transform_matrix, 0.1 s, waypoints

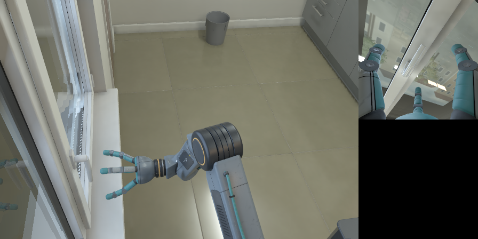R 417 -440 1084, 100 0 0, 0 100 1, 142, tips 0 -82 147, 71 41 147, -71 41 147. Camera 327 188 1989, -14 -67 -73, -99 15 5
matrix: 0.000 0.000 1.000 0.417 0.006 1.000 0.000 -0.440 -1.000 0.006 0.000 1.084; gripper: 0.142; thumb: 0.000 -0.082 0.147; index: 0.071 0.041 0.147; middle: -0.071 0.041 0.147

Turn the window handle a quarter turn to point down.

matrix: 0.000 0.000 1.000 0.362 -0.005 1.000 0.000 -0.466 -1.000 -0.005 0.000 1.084; thumb: 0.000 -0.082 0.146
